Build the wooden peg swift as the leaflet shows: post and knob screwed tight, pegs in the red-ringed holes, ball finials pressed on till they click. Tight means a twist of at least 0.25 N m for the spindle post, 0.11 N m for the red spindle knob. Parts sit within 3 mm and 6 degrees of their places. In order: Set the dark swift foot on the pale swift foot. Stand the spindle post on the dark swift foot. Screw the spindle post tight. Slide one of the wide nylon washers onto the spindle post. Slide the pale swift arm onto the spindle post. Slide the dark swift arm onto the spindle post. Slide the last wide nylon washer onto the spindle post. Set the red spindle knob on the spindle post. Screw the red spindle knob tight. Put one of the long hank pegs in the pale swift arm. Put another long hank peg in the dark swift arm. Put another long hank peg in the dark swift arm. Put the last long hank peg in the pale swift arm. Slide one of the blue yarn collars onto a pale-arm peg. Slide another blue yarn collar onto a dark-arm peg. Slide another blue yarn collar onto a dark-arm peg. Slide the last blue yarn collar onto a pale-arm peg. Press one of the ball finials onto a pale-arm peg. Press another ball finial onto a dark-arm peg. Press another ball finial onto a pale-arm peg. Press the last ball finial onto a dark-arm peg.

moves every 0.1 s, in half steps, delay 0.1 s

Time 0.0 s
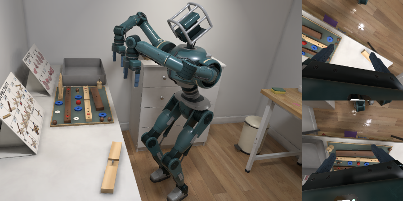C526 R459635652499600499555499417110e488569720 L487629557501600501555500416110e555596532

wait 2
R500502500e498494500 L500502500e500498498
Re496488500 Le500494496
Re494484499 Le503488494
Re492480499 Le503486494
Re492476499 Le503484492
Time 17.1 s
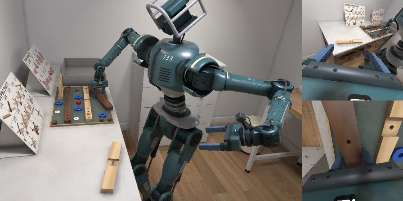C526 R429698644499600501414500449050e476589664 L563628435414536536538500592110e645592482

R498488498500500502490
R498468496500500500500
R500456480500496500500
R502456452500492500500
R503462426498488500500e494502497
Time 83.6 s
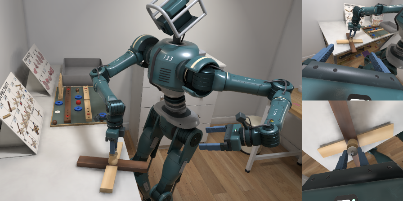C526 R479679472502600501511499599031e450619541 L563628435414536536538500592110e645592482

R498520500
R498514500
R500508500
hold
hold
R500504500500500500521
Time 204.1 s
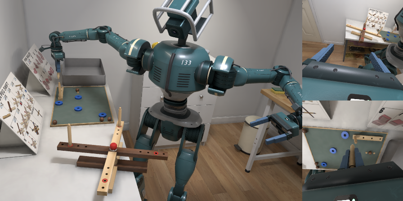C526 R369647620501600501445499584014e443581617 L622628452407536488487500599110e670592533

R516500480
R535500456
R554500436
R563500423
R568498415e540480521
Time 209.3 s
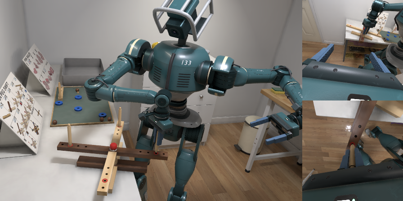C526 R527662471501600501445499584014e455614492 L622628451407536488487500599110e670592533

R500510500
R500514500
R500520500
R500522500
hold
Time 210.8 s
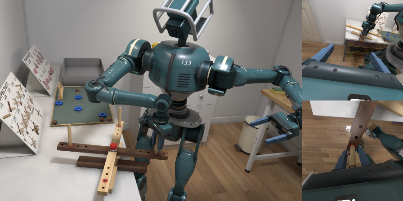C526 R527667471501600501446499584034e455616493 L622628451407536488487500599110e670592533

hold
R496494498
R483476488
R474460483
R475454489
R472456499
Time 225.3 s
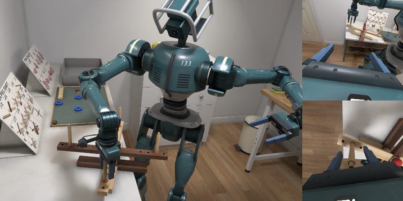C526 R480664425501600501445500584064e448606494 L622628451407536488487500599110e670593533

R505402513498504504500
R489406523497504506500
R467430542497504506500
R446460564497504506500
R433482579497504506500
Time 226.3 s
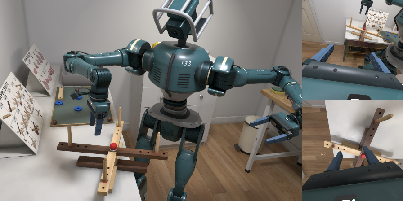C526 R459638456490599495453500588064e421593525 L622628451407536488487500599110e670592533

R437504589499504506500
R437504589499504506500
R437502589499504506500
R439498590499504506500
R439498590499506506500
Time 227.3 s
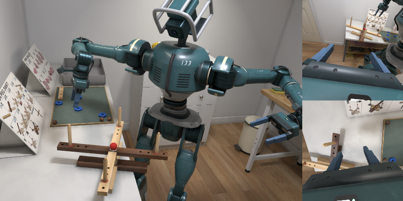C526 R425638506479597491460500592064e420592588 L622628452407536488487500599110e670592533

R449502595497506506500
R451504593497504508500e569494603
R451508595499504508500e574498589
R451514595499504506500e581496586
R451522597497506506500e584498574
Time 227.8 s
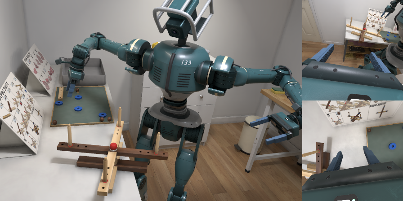C526 R413639530473596490464499593064e436590611 L622628452407536488487500599110e670592533

R453528595497506506500
R453530595499504506500
R455534595499504506500
R459538596499506508500e565506532
R461540594497506508500e563512529
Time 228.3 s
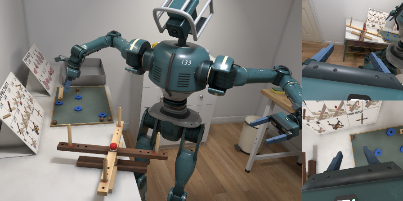C526 R400647556468594490468499595064e457589626 L622628451407536488487500599110e670592533

R463546592497504506500e550512520
R464554588499504506500e539514515
R466558587499506508500e527500509
R468556585499506508500e512470503
R468558585499504506500e491454495
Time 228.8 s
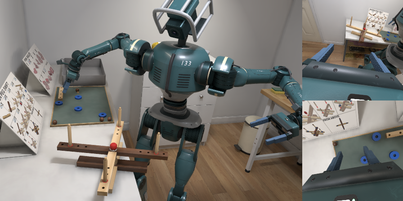C526 R389662583460591490473499596064e470589631 L622628452407536488487500599110e670592533

R468560585497504506500e477458489
R468558583497506506500e466466484
R467556579499506506500e465490486
R467550561499504506500e477524493
R474542535500502504500e482534496
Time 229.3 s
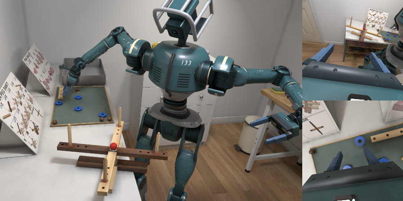C526 R380678606455589490477499597064e462585628 L622628451407536488487500599110e670592533

R482530514
R493514505
hold
hold
hold
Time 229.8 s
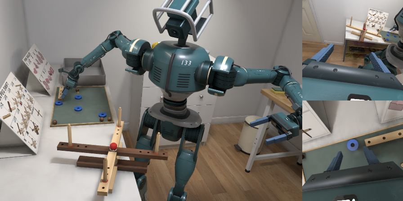C526 R378684609454588490477499597064e460589628 L622628451407536488487500599110e670592533

R486524496
R475546493500500502500
R471556493
R474552495
R480538496
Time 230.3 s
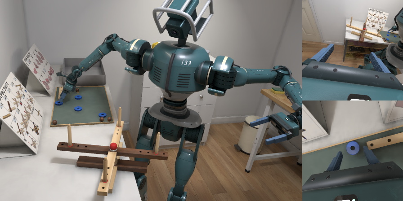C526 R373693608454588490477499597064e453597624 L621628451407536488487500599110e670592533

R486524496
R492512497
hold
hold
hold
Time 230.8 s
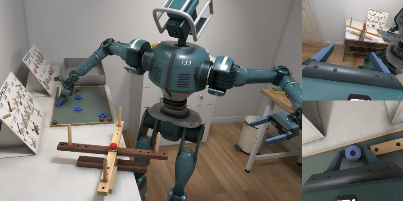C526 R370698607454588490478499597064e451600623 L622628451407536488487500599110e670592533

R500500500500500500460
R500500500500500500460
R500500500500500500460
R500500500500500500460
R500500500500500500490
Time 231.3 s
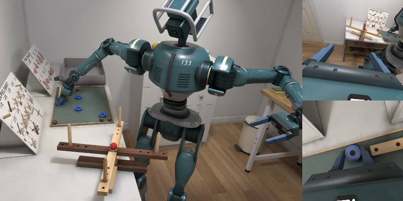C526 R370698607454588490478499597047e451600623 L622628451407536488487500599110e670592533

R500500500500500500490
R500486498500500500490
R503462494e505472507
R511448475e505452507
R524450448e504446502
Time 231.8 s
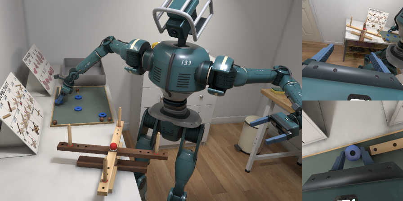C526 R371691605454588490478499597046e452594624 L622628452407536488487500599110e670592533

R535456427e509460505
R542458416e525480513
R544456412e528498515
R544458412
R542460414
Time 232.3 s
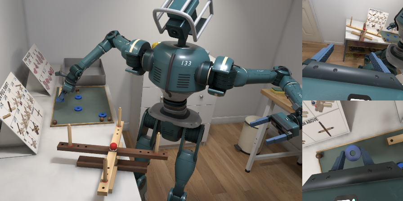C526 R381680585453588490478499597046e456588626 L622628451407536488487500599110e670593533

R542460414
R544458414
R544458412
R545460411
R545462411
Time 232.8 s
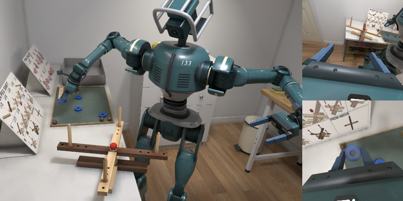C526 R394667559453588490478499597046e454590625 L622628451407536488487500599110e670592533

R543460408e451514470
R541458406e442516461
R541458408e435514450
R545462411e431512438
R547462411
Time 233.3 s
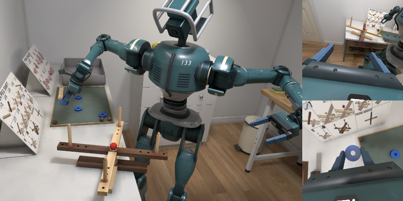C526 R405656534453588490478499597046e438594613 L622628451407536488487500599110e670592533

R546464413
R545464411
R543464406
R543466404
R543466404
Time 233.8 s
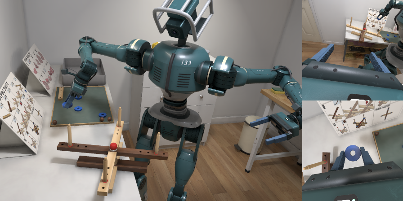C526 R416647511453588490478499597046e423593593 L622628451407536488487500599110e670592533

R543470404
R543476406e478478375
R547484407e490474376
R553494407e500480377
R557498408e512490379
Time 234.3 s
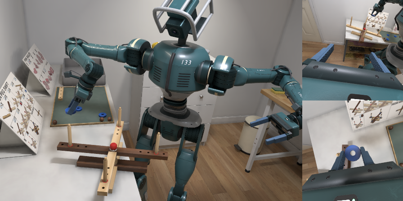C526 R430641483453588490478499598046e414588551 L622628451407536488487500599110e670592533

R561500410
R564500415
R568500419
R570500419
R572500420
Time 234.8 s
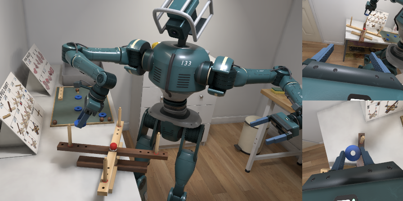C526 R448641459453588491478499598046e423587521 L622628451407536488487500599110e670592533

R572500420
R569500421
R568500419
R568500417
R566500419e580498433
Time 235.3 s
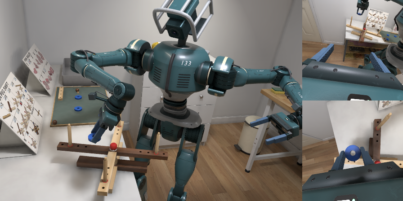C526 R465641440453588491478499598046e437588502 L622628451407536488487500599110e670592533

R561502423e579494445
R547510439e565504459
R528522463
R510522483
R501514494
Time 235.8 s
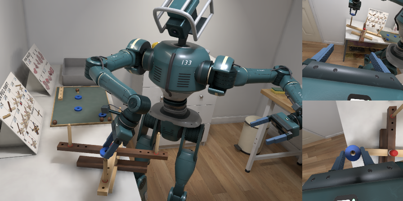C526 R478644424453588491478499597046e456589488 L622628451407536488487500599110e670592533

hold
hold
hold
R496504500
R492510497
R494516497
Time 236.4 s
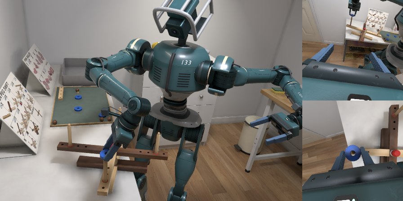C526 R478645423454588490477499597046e456590488 L622628451407536488487500599110e670592533

R498516500
R500510500
hold
hold
R500502500
R500506500
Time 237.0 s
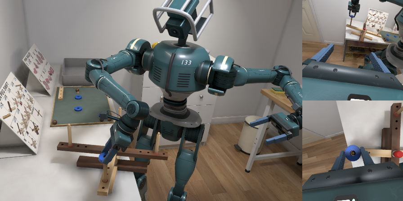C526 R477648423454588490478499597046e456592488 L622628451407536488487500599110e670592533

R500512500
R500514500
R500510502
hold
R500500500
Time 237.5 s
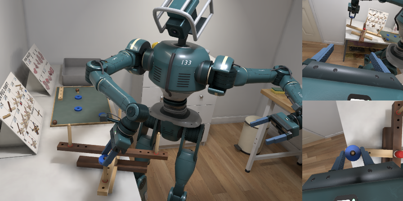C526 R477651423454588490477499597046e456593488 L622628451407536488487500599110e670592533

hold
R500504500
R500522500
R498542500
R500558498
R500566498
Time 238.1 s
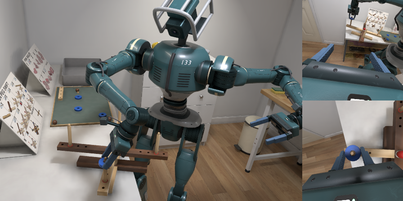C526 R477655423454588490478499597046e457595488 L622628451407536488487500599110e670592533

R500566500498500500500
R498562502
R496550504
R494534501
R496516502
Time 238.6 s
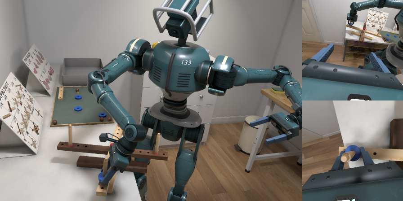C526 R476672423453588490478500597046e458604488 L622628451407536488487500599110e670592533

hold
R500500500
hold
hold
hold
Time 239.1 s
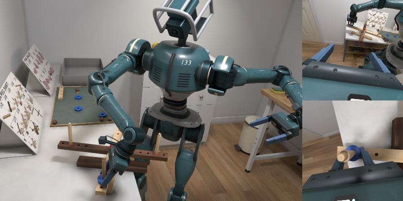C526 R476674423454588489478500597046e458605488 L622628451407536488487500599110e670592533

R500500500500500500517
hold
hold
hold
R500498500
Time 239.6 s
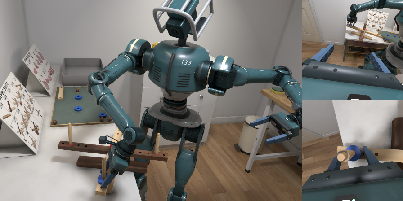C526 R476674423454588489478500597063e458605488 L622628451407536488487500599110e670592533

R508486501
R518470504
R520450504
R515430506
R510418503
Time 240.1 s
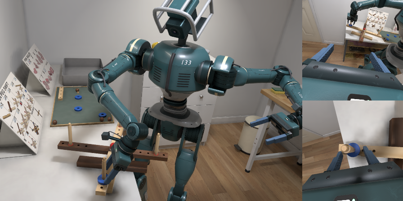C526 R479668424454588489478500597063e458602487 L622628451407536488487500599110e670592533

R506414501
R504416498
R502422498
R500438498
R500456500
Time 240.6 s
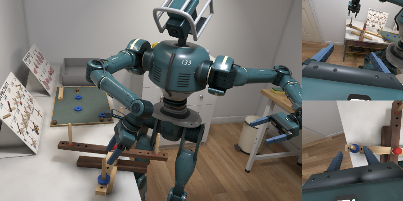C526 R480644424454588489478500597063e457589487 L622628451407536488487500599110e670592533

R500476500
hold
hold
hold
B498499497
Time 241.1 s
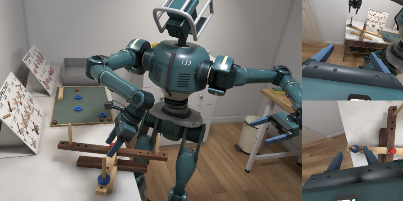C526 R480639424454588490478500597063e457588487 L622628451407536488487500599110e670592533

B493498485
B486497468
B479496452
B474495443
B474494441
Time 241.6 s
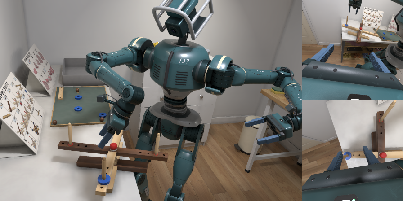C526 R467639443453588496491500600063e452588509 L611628451407536501501500600110e669592525

B476495446
B482496458
B490498476
hold
hold
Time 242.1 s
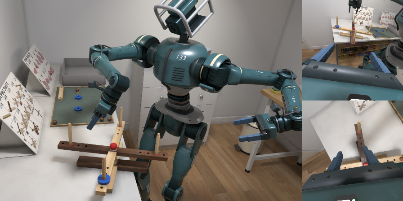C526 R457639463453588502504500600063e450588530 L600628452408536513514500599110e668592518

hold
hold
hold
R490508521500494500500
R477516542500486500500
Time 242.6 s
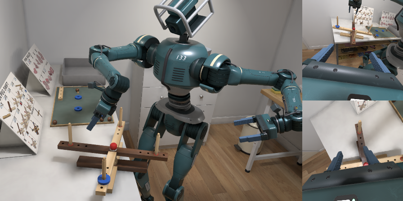C526 R457639462452588501503500600063e450588529 L600628452407536512513500599110e668592518

R460522564500480500500
R453526577500476500500
R452528583500472500500
R454528585502472498500
R456528586502474498500
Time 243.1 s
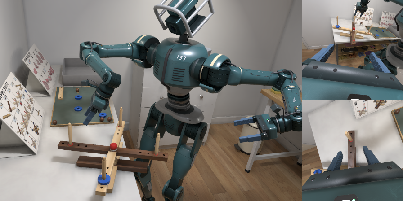C526 R444647484454588490479500598063e431590554 L600628452407536512513500599110e668592518

R460530588500474500500
R463530592500472500500
R465532595502472500500
R469532593502472500500e490504624
R475532592500474500500e501504627
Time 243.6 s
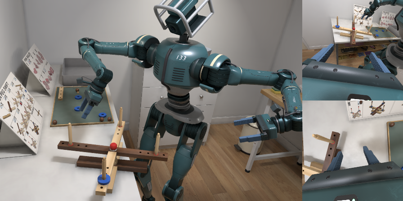C526 R435654507457588479456500590063e424593581 L600628452407536512513500599110e668592518

R481530594500474500500e513504628
R487528597502472500500e527508634
R493528596500472500500e541508634
R499530597500474500500
R507530597500474500500
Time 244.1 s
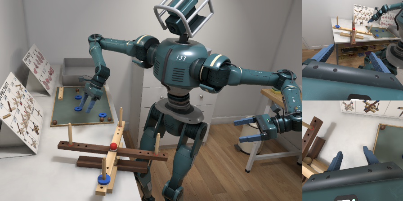C526 R432663535464588468433500574063e433594624 L600628452407536513513500599110e668592518

R515530598502472500500
R525532596502472500500
R531532594500472500500
R535530595500472500500
R537528595500472500500
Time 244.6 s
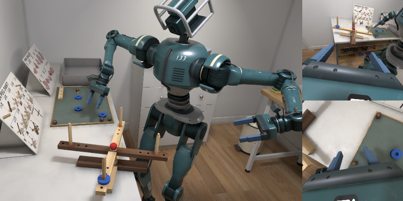C526 R439672562474588460416499553063e458590651 L600628452407536512513500599110e668592518

R540530593500472500500
R540530589502474498500
R537528583502476498500
R530528572500478500500
R517530542500486500500
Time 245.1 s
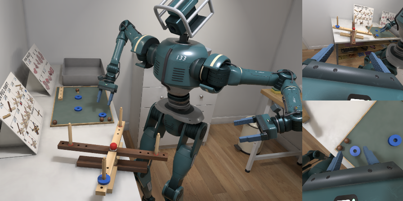C526 R449679585484588455405499532063e472574656 L600628452407536512513500599110e668592518

R506528515500494500500
R500518500
hold
hold
R500500500
R498504498
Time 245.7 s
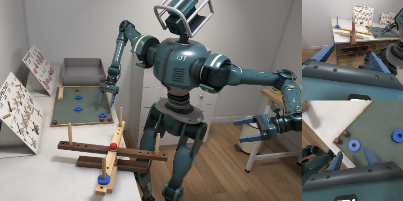C526 R450683587485588455404499529063e471576657 L600628452407536512513500599110e668592518

R491526491
R484546482
R485554474
R491552473
R496538479
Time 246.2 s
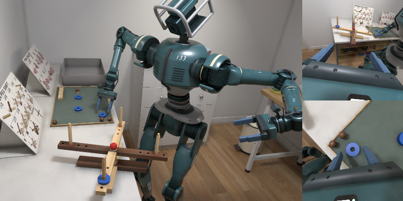C526 R447693583485588455404499529063e467587656 L600628452408536512513500599110e668592518

R497524488
R499512494
hold
hold
hold
R500500500500500500460
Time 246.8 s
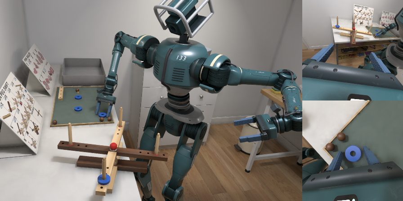C526 R447698580485588455404499529063e464594655 L600628452408536512513500599110e668592518

R500500500500500500460
R500500500500500500460
R500500500500500500460
R500500500500500500490
R500500500500500500490
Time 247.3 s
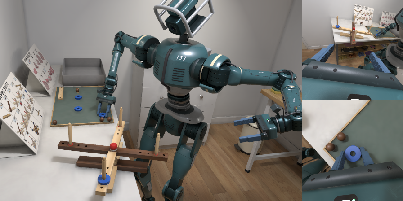C526 R447698580485588455404499529046e464594655 L600628452408536512513500599110e668592518

R500486500500500500490
R498462496
R495442477
R488432448
R484430426
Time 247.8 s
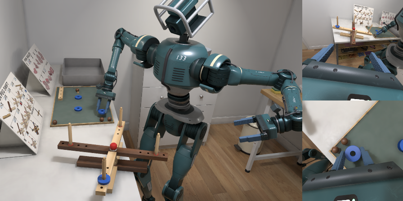C526 R446688577485588455404499530046e464589655 L600628452407536512513500599110e668592518

R481432417
R480432415
R480432415
R480432415
R479432417
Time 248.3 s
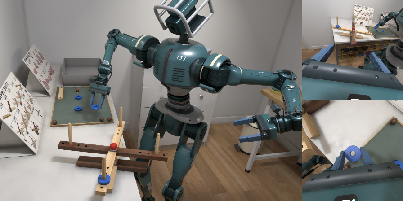C526 R441670554485588455404499529046e454590649 L600628452407536512513500599110e668592518

R482432415
R482434411
R486438410
R490442410
R497446407
